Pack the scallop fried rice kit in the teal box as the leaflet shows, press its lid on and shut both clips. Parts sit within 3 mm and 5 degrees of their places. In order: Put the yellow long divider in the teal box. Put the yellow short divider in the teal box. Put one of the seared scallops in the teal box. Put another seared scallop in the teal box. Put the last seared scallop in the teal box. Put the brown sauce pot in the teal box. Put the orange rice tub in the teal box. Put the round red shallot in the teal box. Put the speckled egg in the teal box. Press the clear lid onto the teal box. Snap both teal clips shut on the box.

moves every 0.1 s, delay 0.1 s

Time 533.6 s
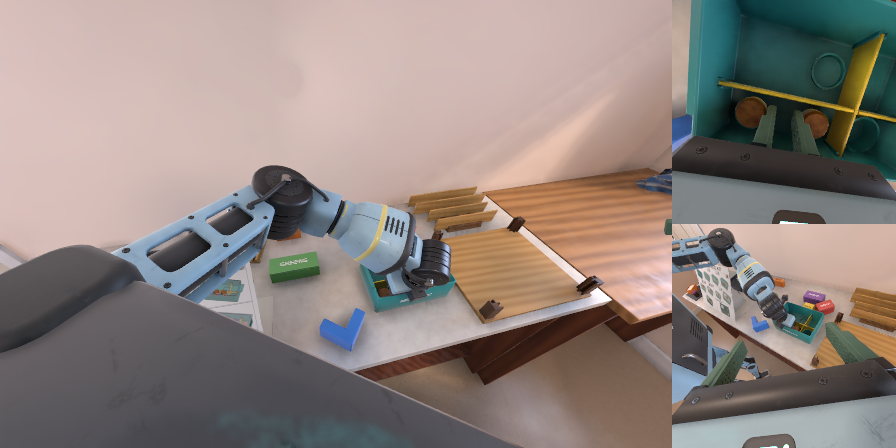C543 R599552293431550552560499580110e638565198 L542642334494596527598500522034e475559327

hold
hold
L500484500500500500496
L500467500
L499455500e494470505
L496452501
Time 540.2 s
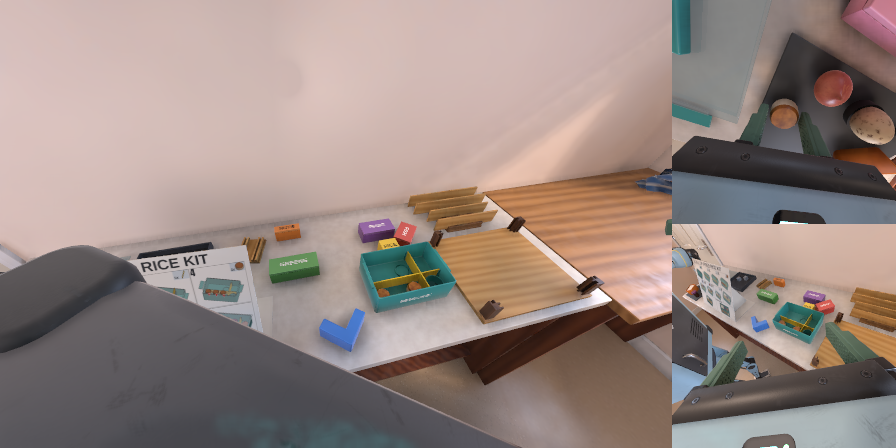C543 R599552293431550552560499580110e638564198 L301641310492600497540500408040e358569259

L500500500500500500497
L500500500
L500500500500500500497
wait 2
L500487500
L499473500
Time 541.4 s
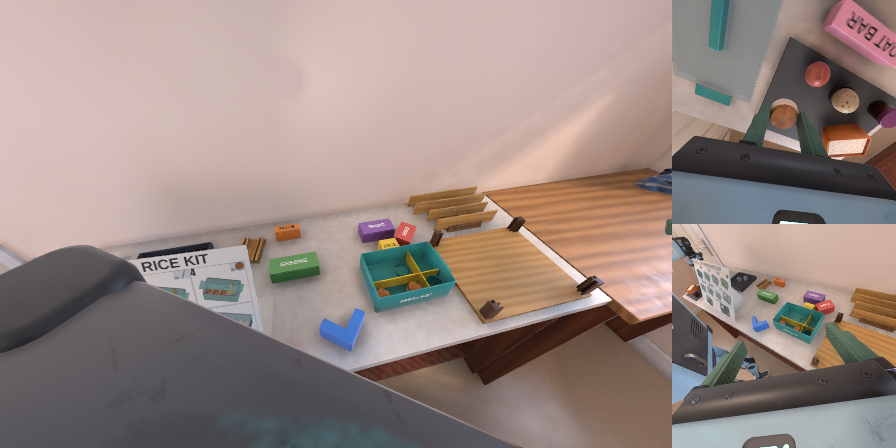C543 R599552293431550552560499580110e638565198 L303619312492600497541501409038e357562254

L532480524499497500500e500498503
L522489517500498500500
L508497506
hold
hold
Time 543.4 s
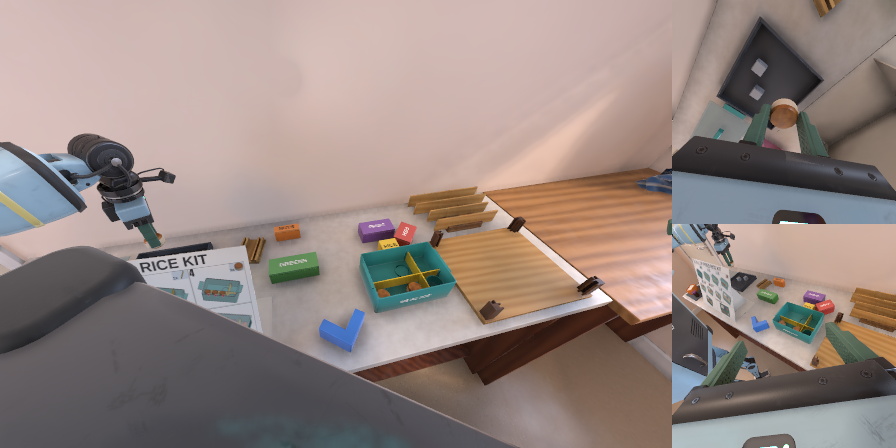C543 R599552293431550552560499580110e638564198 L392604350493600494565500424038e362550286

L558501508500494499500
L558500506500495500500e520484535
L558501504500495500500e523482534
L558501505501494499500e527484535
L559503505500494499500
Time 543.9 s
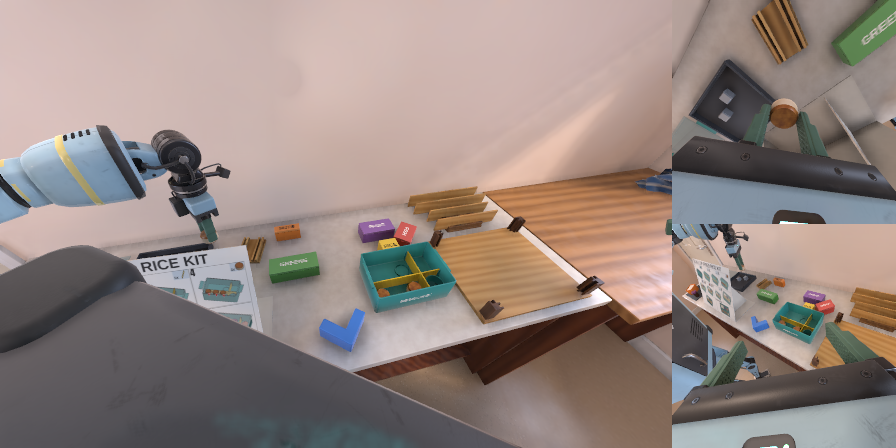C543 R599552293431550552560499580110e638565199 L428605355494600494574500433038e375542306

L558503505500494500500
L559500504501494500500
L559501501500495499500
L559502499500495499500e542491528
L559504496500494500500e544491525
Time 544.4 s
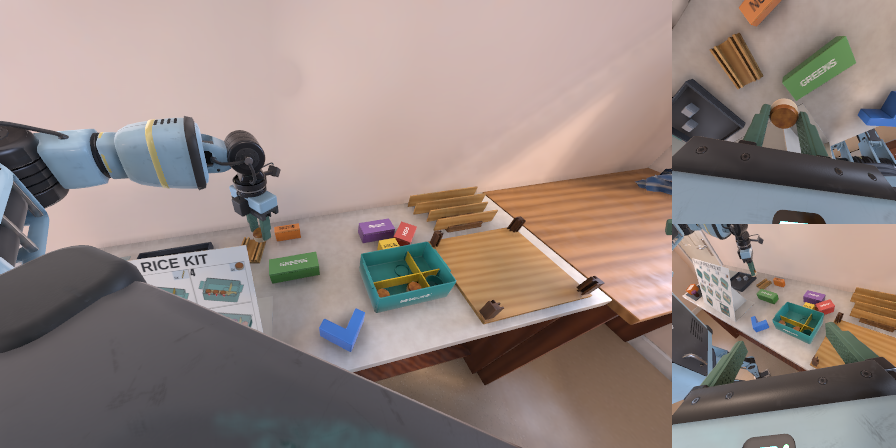C543 R599552293431550552560499580110e638564198 L460606355495600493581500441038e396536323

L559504494500494500500e546495523
L559505490500495499500e546498520
L558505488500495499500e547499516
L558504486501495499500
L557506484501495500500
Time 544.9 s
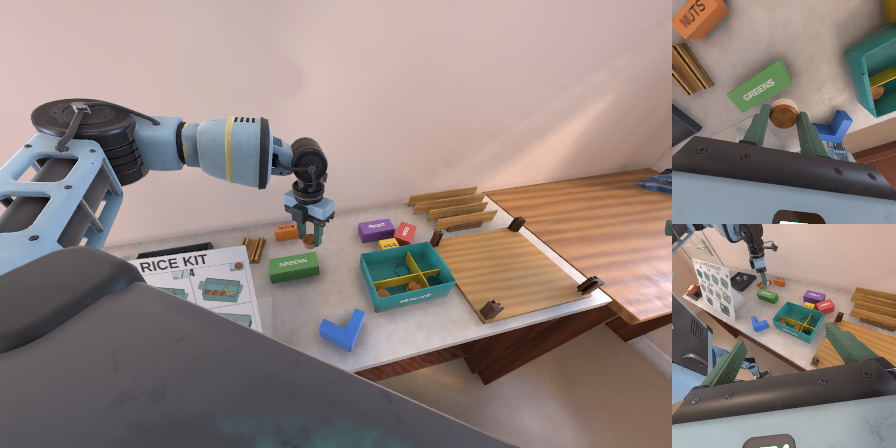C543 R599552293431550552560499580110e638564198 L492608349496600493586500450038e423535333

L556510482500495500500
L555509482500495499500
L555510482500495499500
L554513483500495500500
L554515483500494500500e553509493
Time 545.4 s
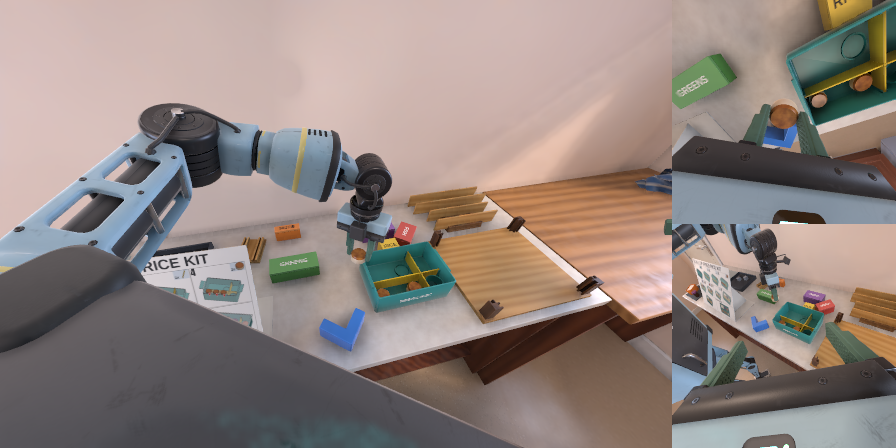C543 R599552293431550552560499580110e638565198 L520614340496600492591500458038e451540335

L551515483500495499500
L541513487500497499500
L530510490
L516505495
L505502499501500500500
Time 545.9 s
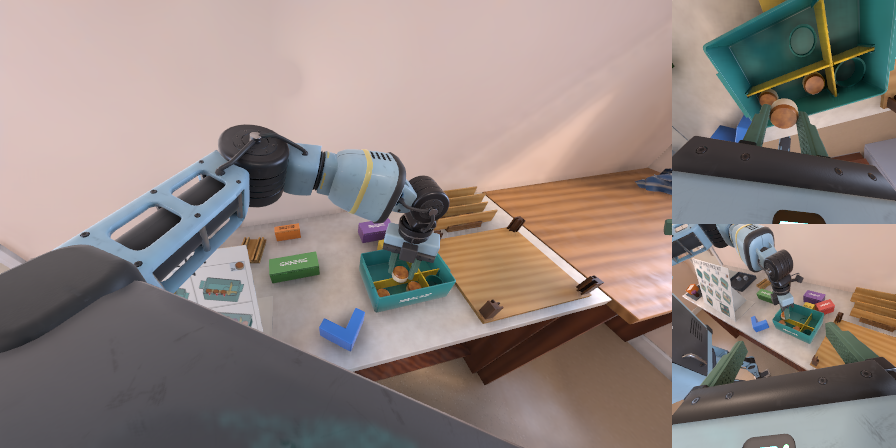C543 R599552293431550552560499580110e637565199 L542621333497600491593500463038e470545330

hold
hold
L499507501
L499516501
L500524500
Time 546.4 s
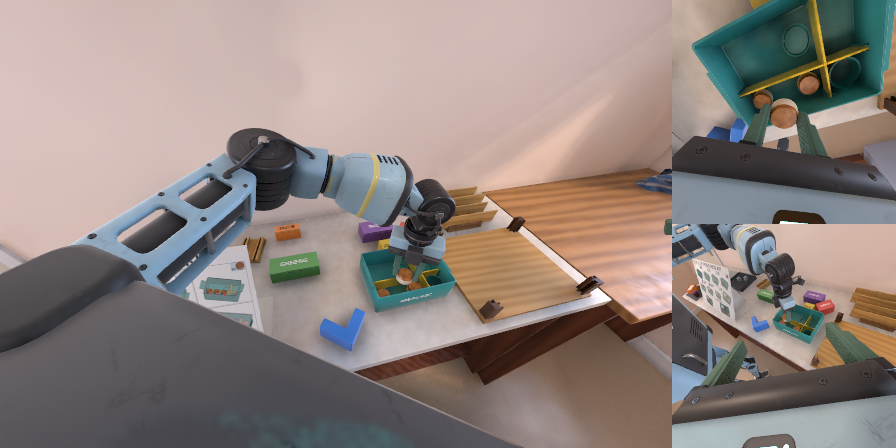C543 R599552293431550552560499580110e638565199 L542623333497600492593500464038e471547330

L500528499
L500530500
L500529500
L500522500
L500513500
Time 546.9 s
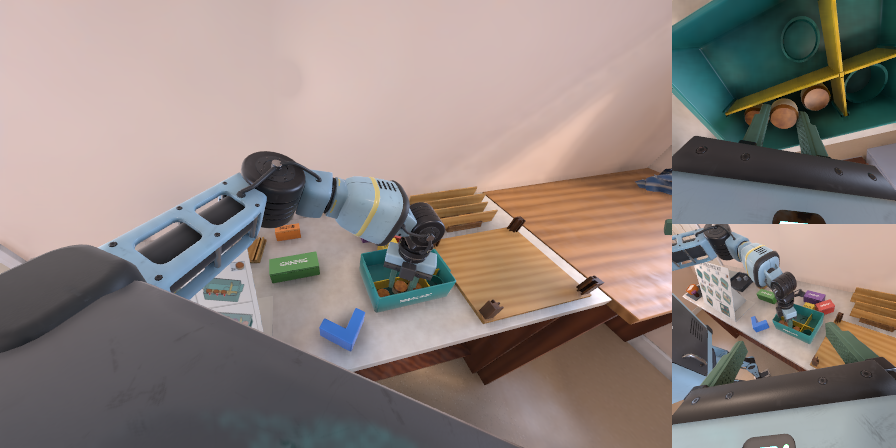C543 R599552293431550552560500580110e638565198 L542639333497600492593500463038e473556328

L500505500
hold
hold
L500500500500500500503
hold
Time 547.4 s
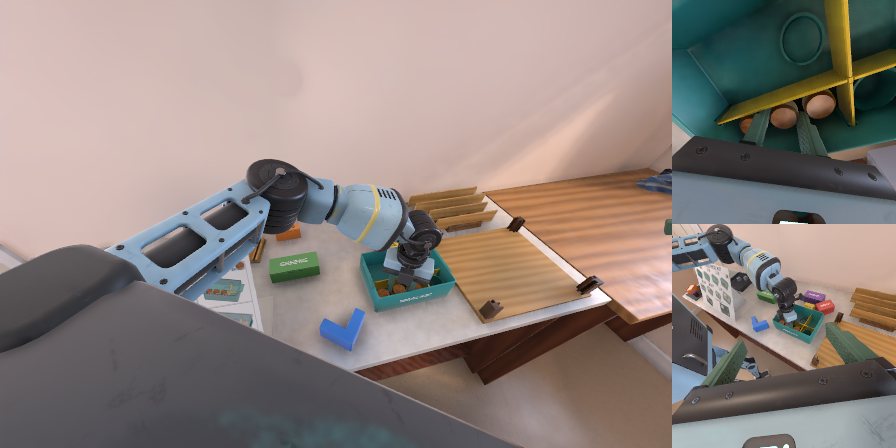C543 R599552293431550552560499580110e638565198 L542640333497600492593500463040e473556328

L500494500
L500483499
L500471500
L500461500
L501456500
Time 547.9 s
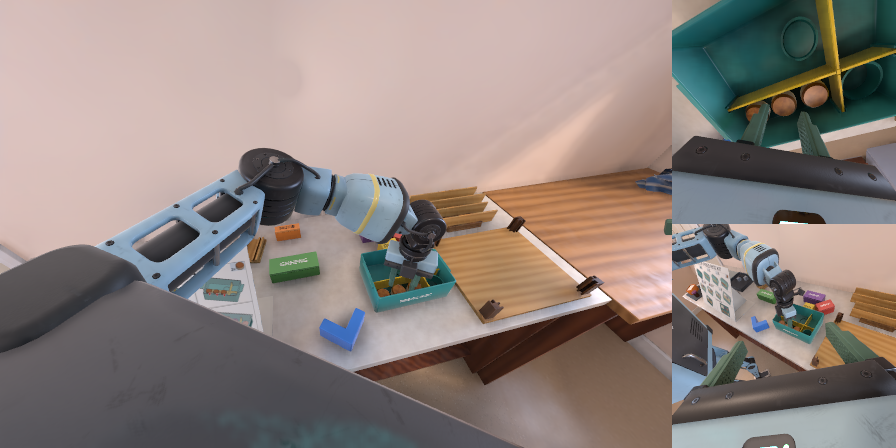C543 R599552293431550552560499580110e638565198 L542629333497600492593500464041e471549330

L501455500
L500465500
L500484500
L500497500
L500500500
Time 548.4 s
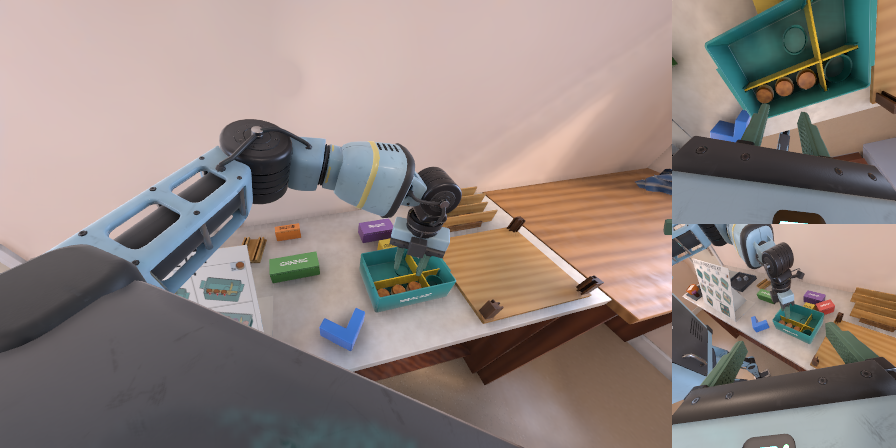C543 R599553293431550552560500580110e638565198 L543615333497600492593500463041e470542330

hold
B501498502
B506492507
B512484513
B517476518
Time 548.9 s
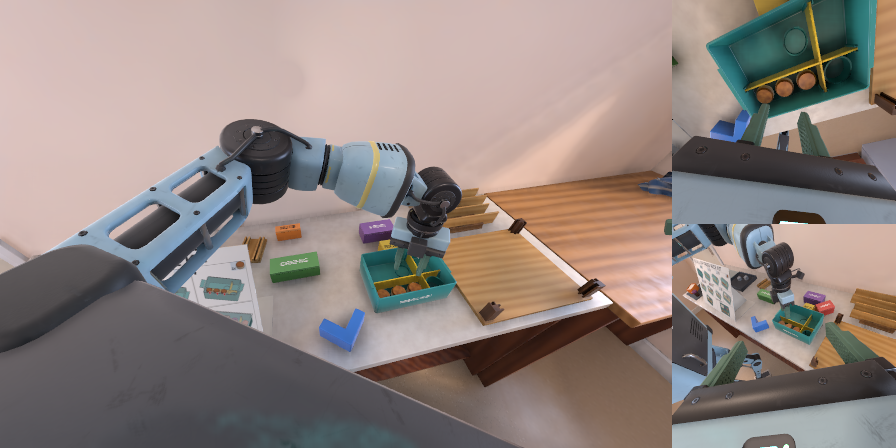C543 R600552293431550552560499580110e639565199 L543614333497600492593500463041e471542331

B521472522
B522472523
B520474521
B515479517
B509487511
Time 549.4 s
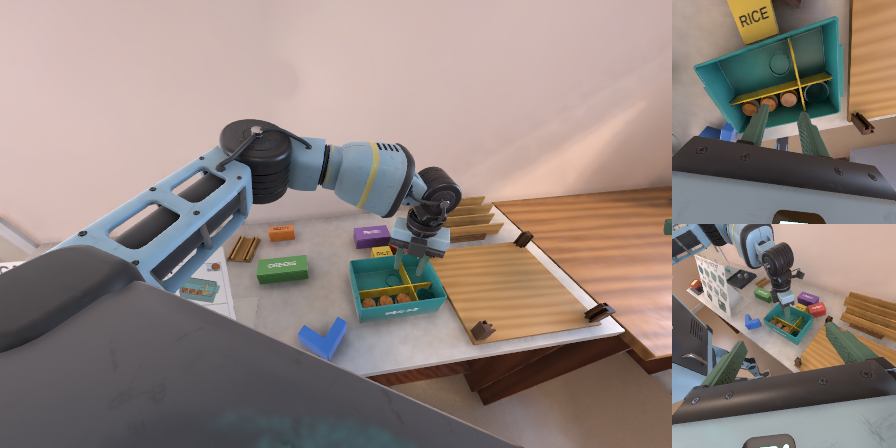C543 R599553293431550552560500580110e637565198 L542615333497600492593500463041e469542330

hold
hold
hold
hold
hold
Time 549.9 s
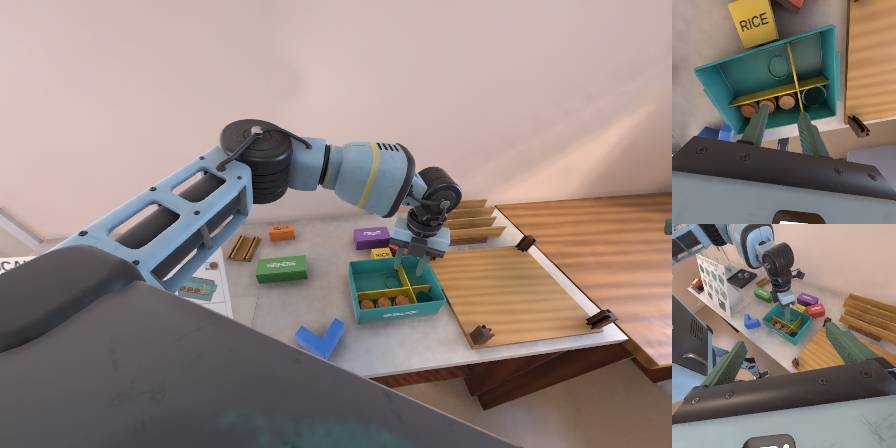C543 R599552293431550552560499580110e638565198 L543614333497600492593500463041e470542330

hold
hold
hold
L478491513506500496515
L456481526513500492500
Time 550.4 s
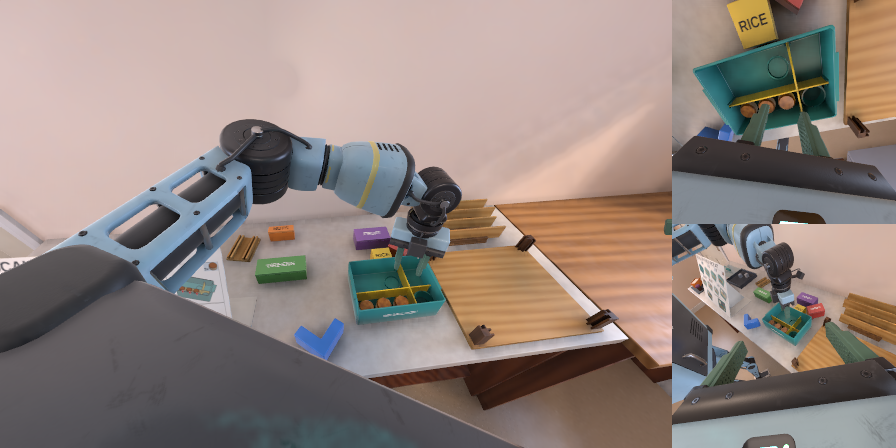C543 R599553293431550552560500580110e637565198 L536612337501600499593499463055e464540332

L446475531515500489500
L445476529515500490500
L446478528515500492500
L446480527515500494500
L444482526515499496500e438490487
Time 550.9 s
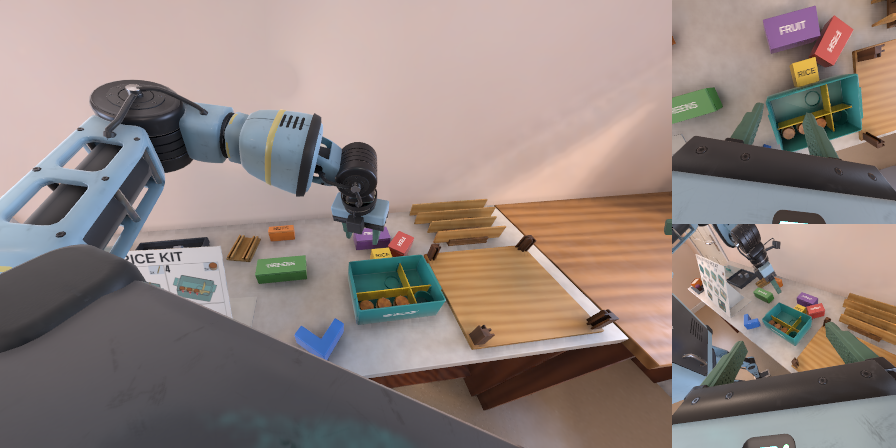C543 R599552293431550552560500580110e638565198 L510601351516596524592494462056e426529333

L441484525515499498500e440493482
L439486523514499500500e443500479
L438487522513499502500e444504475
L437491519511498504500e448509473
L437491516509498505500e450510469
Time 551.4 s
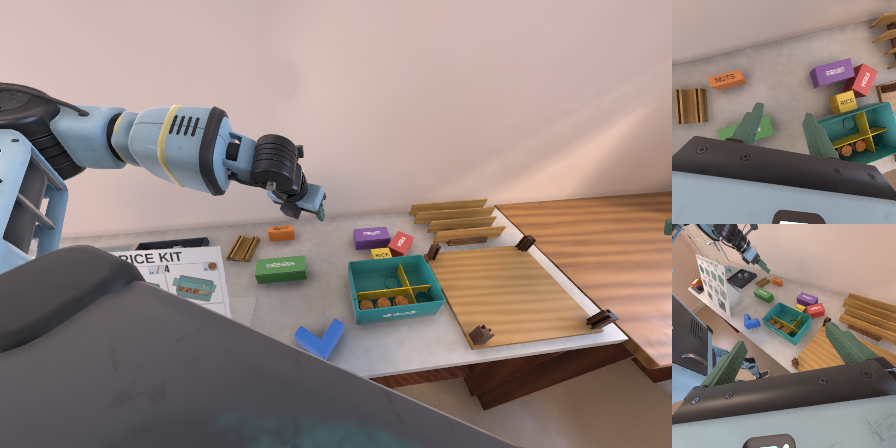C543 R599552293431550552560499580110e638565198 L476593364515586548593504464056e394530321

L436494513506498506500e456514468
L435494511505498508500e459516466
L433495508503497509500e465518466
L433496506501497509500
L434497506500497509500
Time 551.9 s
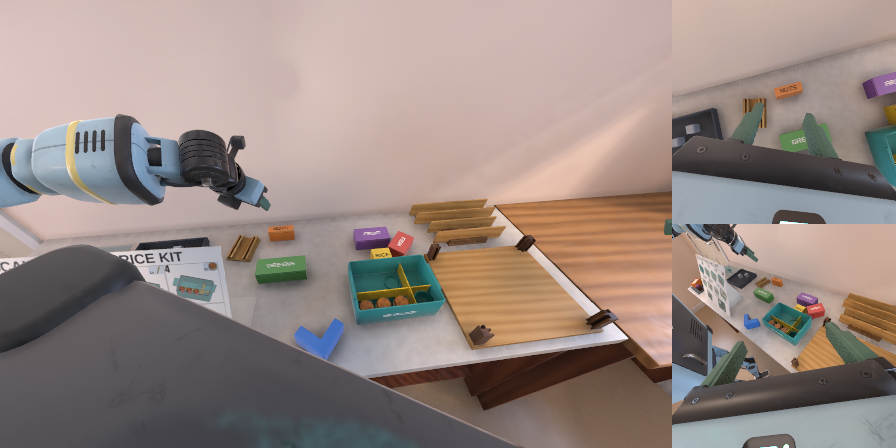C543 R599553293431550552560500580110e638565198 L440590369501583555593520468056e372539302

L434497506500497510500
L434498505500497510500
L434498504499497509500
L433499503499497509500
L433499502499498509500e491521472
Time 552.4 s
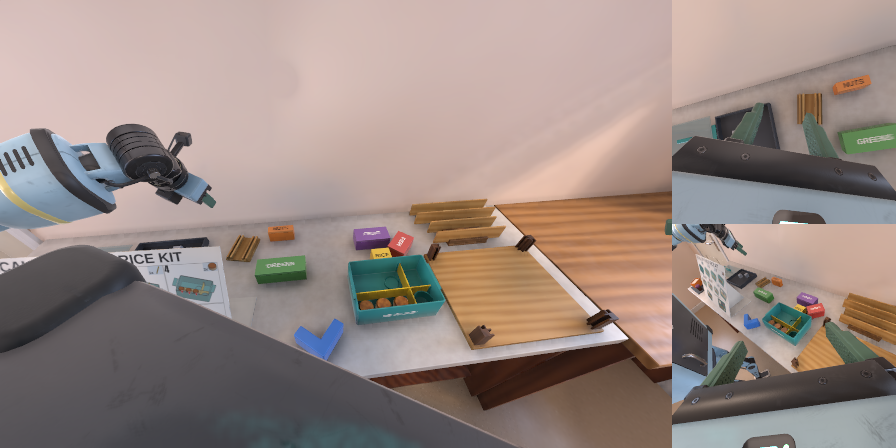C543 R599552293431550552560499580110e638565198 L400589372483582554589536473056e362551284

L434500501498498508500e493520475
L434501500498497508500
L434502498498497507500
L434503496497498507500
L434502494497498507500e497512485
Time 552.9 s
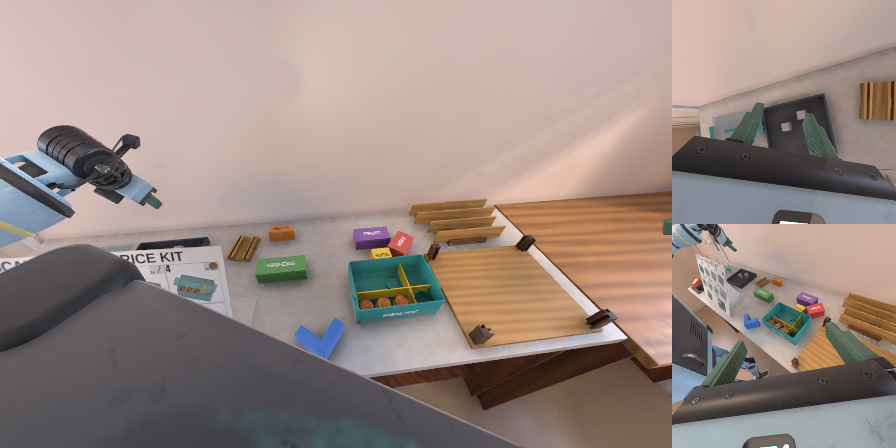C543 R599553293431550552560500580110e638565199 L367590372471582550585546474056e359559273

L434504492497498507500e499510487
L435505490497498507500e499508488
L436504488497497507500e499504490
L436504486497497506500e499502492
L437505485497498505500e499500494
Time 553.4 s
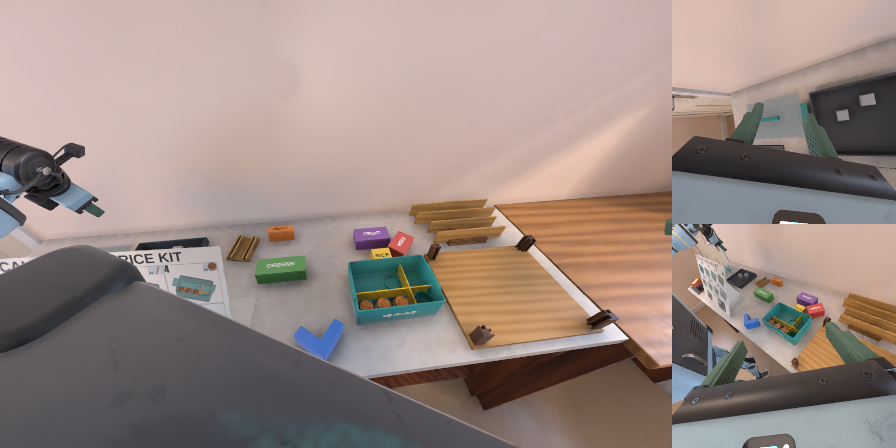C543 R599552293431550552560499580110e638565198 L328592365459581543580554474056e358563266

L442507479495498504500e499500495
L449509471494498502500e499502492
L457510462493499499500e499504487
L465513454491499497500e499505485
L474514447489499494500e500506482
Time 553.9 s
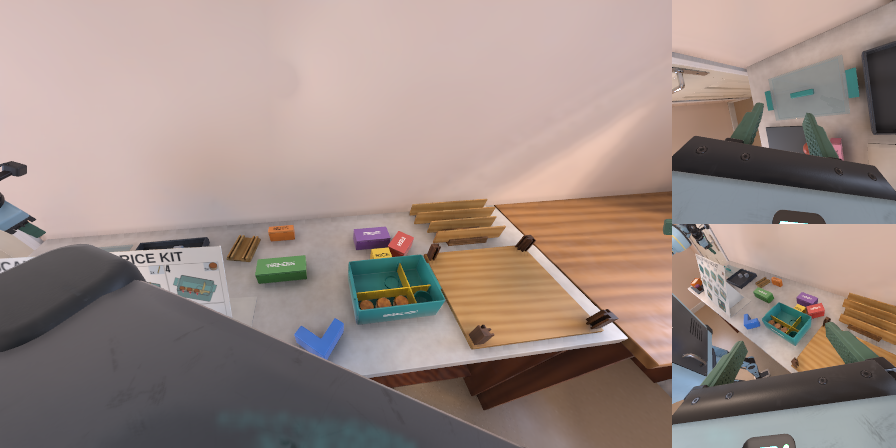C543 R599552293431550552560500580110e638565198 L304598345459586530581549468056e357564260

L480515442489499492500e500505478
L487517439489499491500e500504475
L494519439490499490500e501505473
L501521439491499489500e503508471
L507522439492499488500e505510469
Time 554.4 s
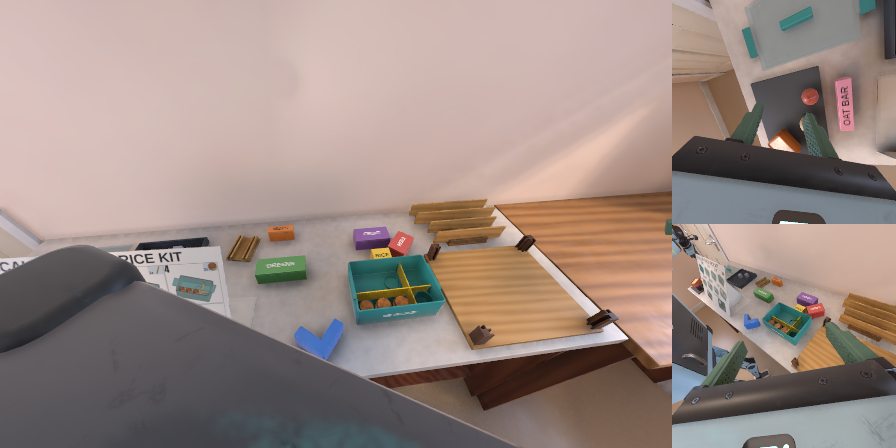C543 R599552293431550552560499580110e638565198 L299607315474596513588529463056e358568246

L512522440493500487500e507510468
L514524440493500487500e508508468
L514524444494500488500e509507470
L512526452495500489500e508507477
L507530469496500492500e507509488
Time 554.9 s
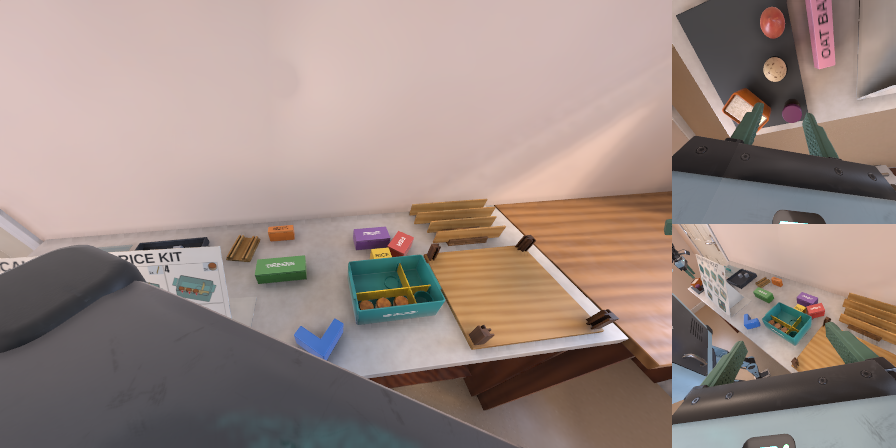C543 R599552293431550552560499580110e638565199 L305620284496600502592504461056e363573230

L504531484e505512496
L502520495499500499500e503508499
hold
hold
hold
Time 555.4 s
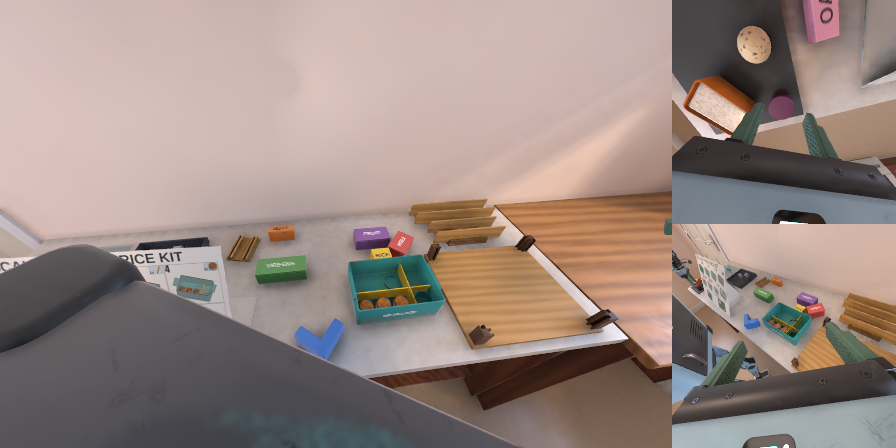C543 R599552293431550552560499580110e638565199 L307629280500600500592500461056e364576229

L498506500
L496513500
L497518500
L498518500500500500497
L500515499
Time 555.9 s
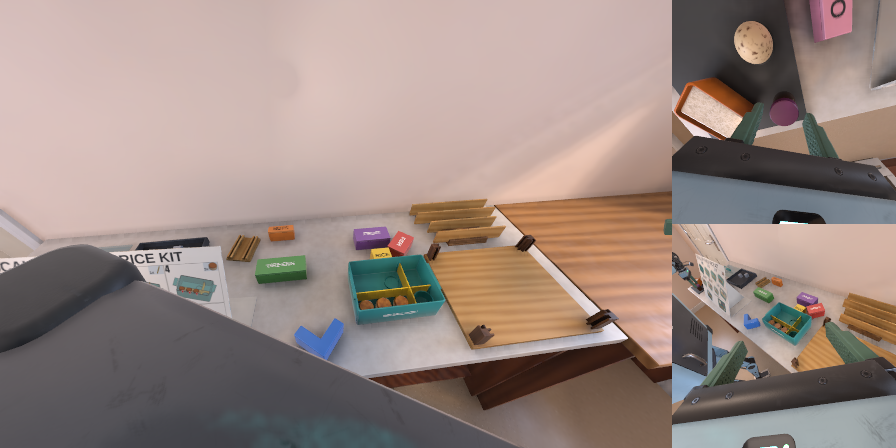C543 R599552293431550552560500580110e638565199 L305637280500600500592500461053e364578230

L500510499500500500497
hold
L500501501500500500497
L500500501
L500500500500500500497
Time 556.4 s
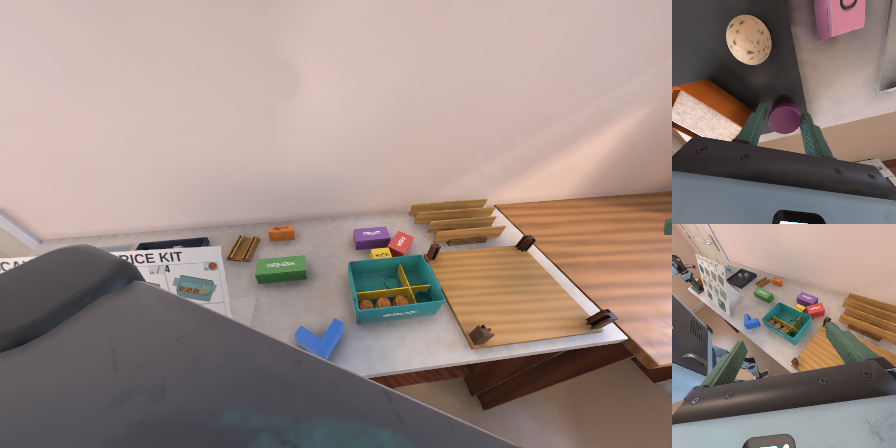C543 R599552293431550552560499580110e638565199 L305639280500600500592500461047e364579231

hold
L499500500500500500497
hold
L500500500500500500497
hold
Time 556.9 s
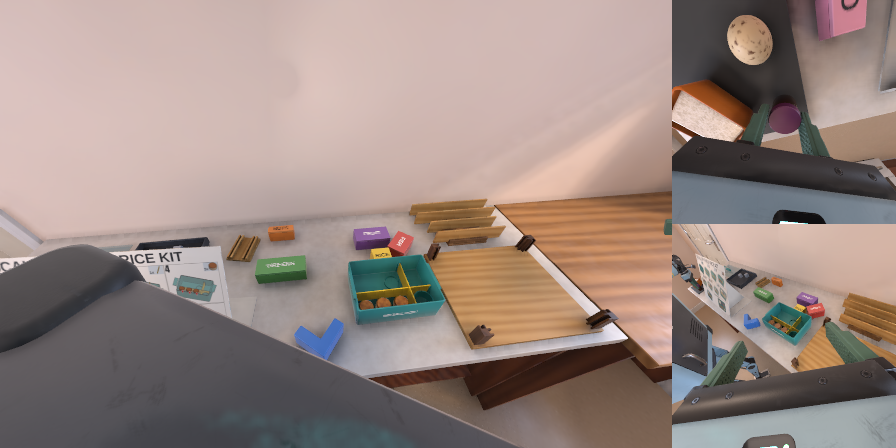C543 R599552293431550552560499580110e638565199 L305639280500600500592500460039e364578231

L500500500500500500497
hold
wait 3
L500490500
L500479500e500495496
L500468499e498491496
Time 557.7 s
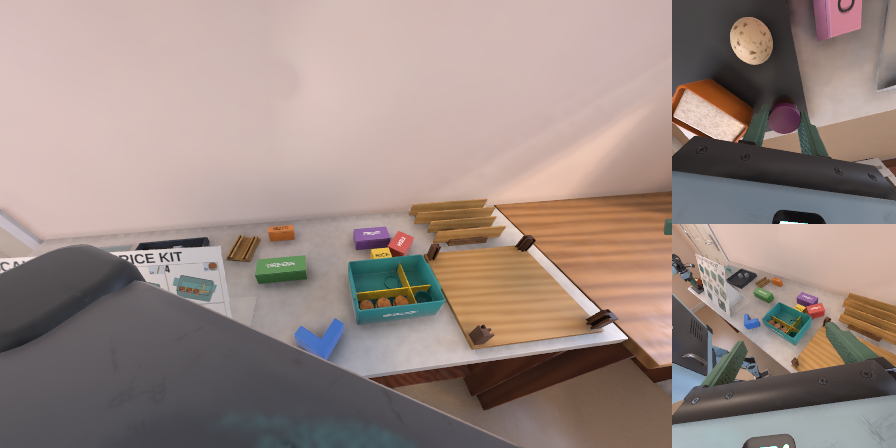C543 R599552293431550552560499580110e638565199 L305632280500600500592500460039e364577230

L501462500e497486495
L501460504e495484499
L500462509500501500500e494485504
L499468517500502500500e492483511
L499473526500502500500e490477516
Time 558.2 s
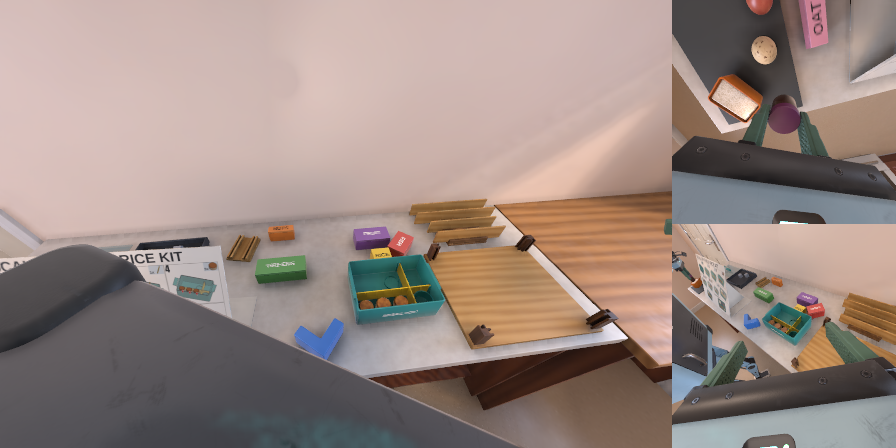C543 R599552293431550552560499580110e638565199 L305614284500600500591500459039e361569231

L499478535500503500500
L500483538500504500500
L500491525
L500497508
hold
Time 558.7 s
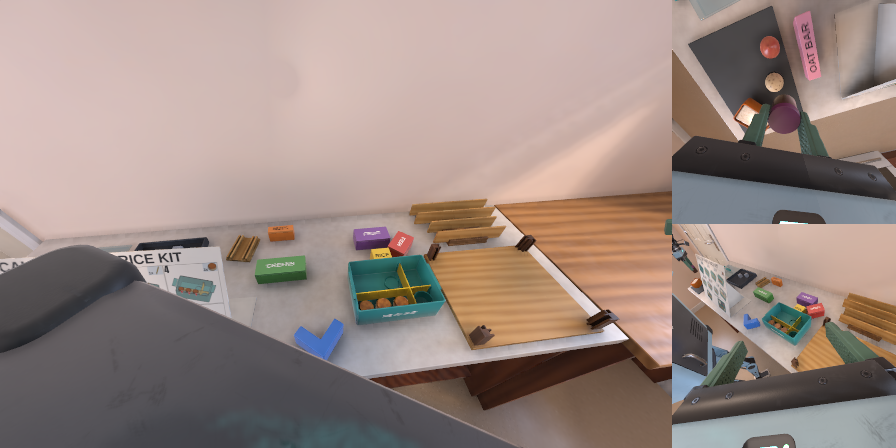C543 R599552293431550552560500580110e638565198 L305607297500600500589500455039e357562241

hold
L501491525500503500500
L502483550500505500500e495488543
L506480560500506500500e497487551
L509482557500506500500e501487549
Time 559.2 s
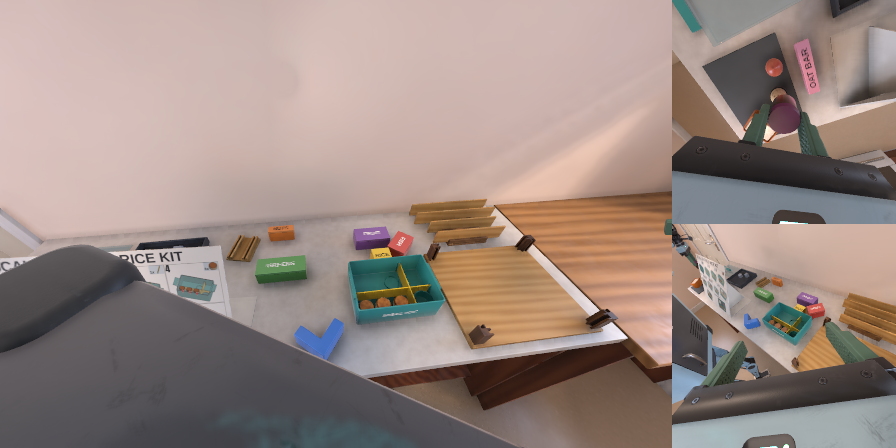C543 R599553293431550552560499580110e638565198 L307601314500600500587500450039e356558256

L514485555500506500500
L519487554500506501500
L524488551500506501500
L529490548500507500500
L536492541501507500500
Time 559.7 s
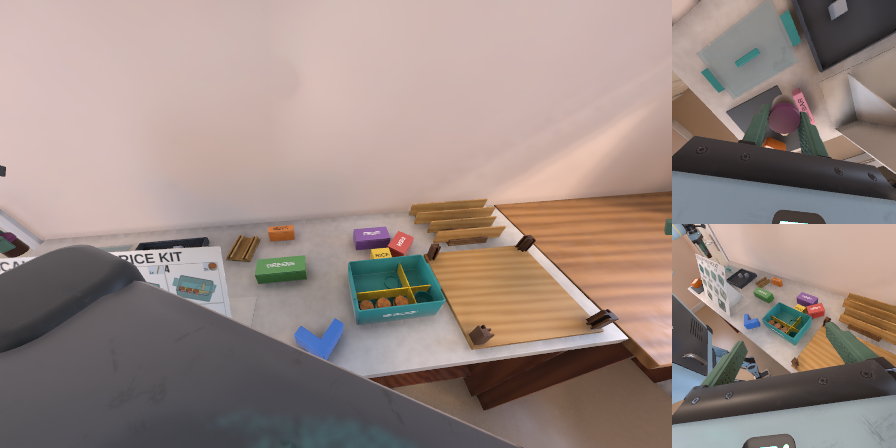C543 R599552293431550552560499580110e638565198 L318594343500600500580500440039e360550279

L542494533501506500500
L549496524500505500500
L554496518500506500500
L556497515500506500500
L558498513500506499500
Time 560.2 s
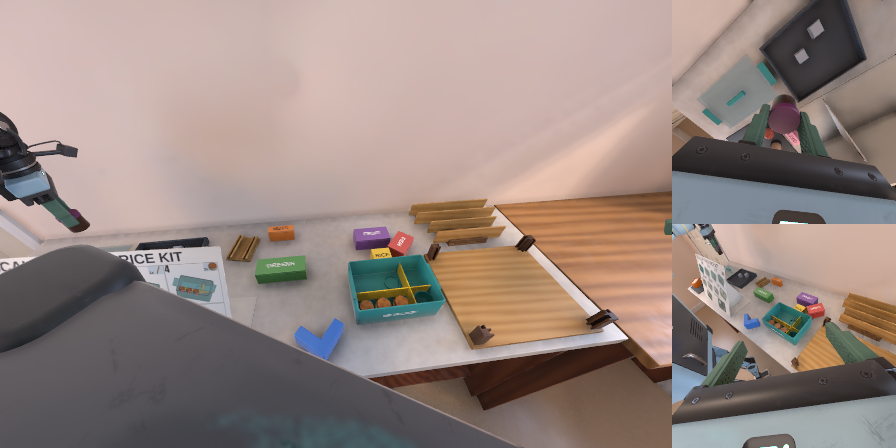C543 R599552293431550552560499580110e638565198 L348592357499600500572500430039e360549281

L560499512500506499500
L560499511501506499500
L559499510500506500500
L560499508500506500500
L560499506500506499500
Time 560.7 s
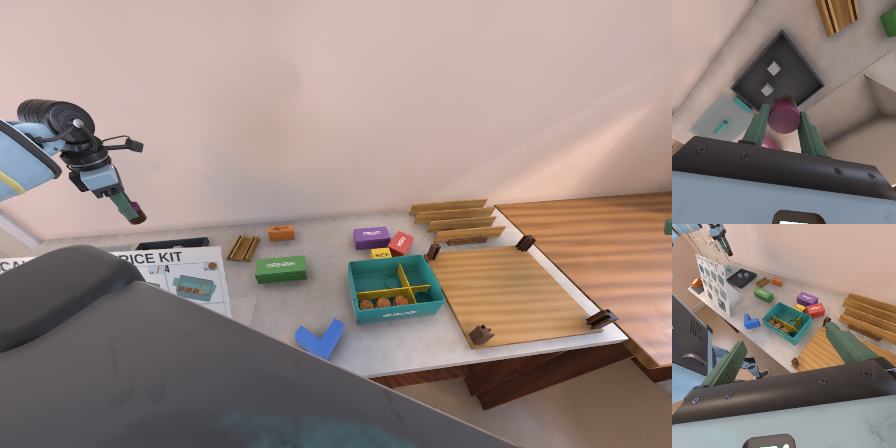C543 R599552293431550552560499580110e638565198 L378591361499600500564501423039e363548287

L560499504500506499500
L560499504500506499500
L559499502500506499500e512492524
L559499500500506500500
L561498498500507500500
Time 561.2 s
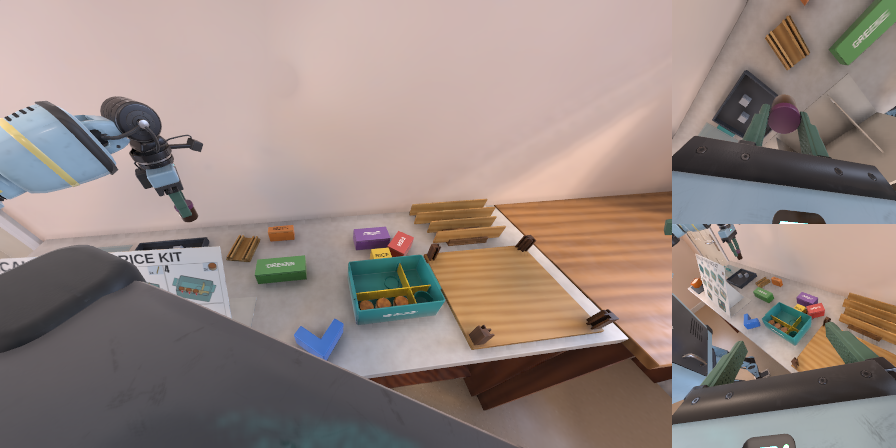C543 R599552293431550552560499580110e638565198 L414591362499600500554501416039e369544298

L561501497500507500500
L560501497500506499500
L561501497500506499500
L561502497500506500500e531490530
L561503497500506500500e535489530
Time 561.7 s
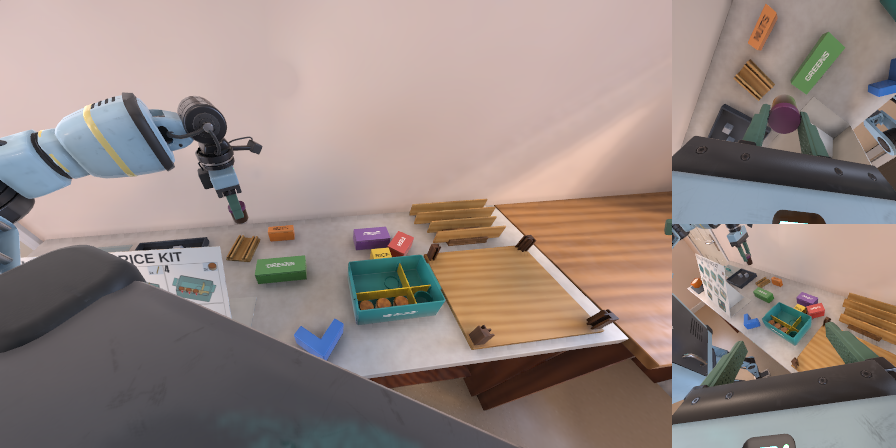C543 R599552293431550552560499580110e638565198 L444592361499600500544500410039e383540314

L561504497500506499500e537492529
L560507496500507499500e539496527
L558507494500507500500e542497525
L558507492500506500500e544497522
L558511490500506500500e546500520
